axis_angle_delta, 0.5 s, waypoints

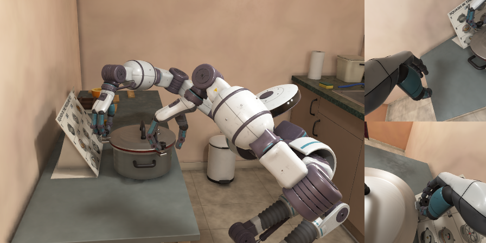R 802 -322 179, -2 0 -100, 77 64 -1, 26, tips 22 36 152, 34 82 154, 9 81 153. L 698 119 280, 1 0 -100, -97 26 0, 47, tips 22 -24 153, 34 -91 155, 9 -91 154. Base. Camera 1144 1122 762, -41 -84 -34, -90 43 4

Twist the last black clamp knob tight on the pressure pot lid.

right position: 0.1 0.1 0.1; rotation: 0.00 -0.01 -1.00 49.3; gripper: 1.1; thumb: 0.3 2.1 -0.6; index: -0.2 -1.2 -0.3; middle: -0.1 -1.0 -0.3
left position: 0.0 0.0 0.0; gripper: 4.7; thumb: 0.0 0.0 0.0; index: 0.1 0.0 0.0; middle: 0.0 -0.1 0.0
base: 0.0 0.0 0.0
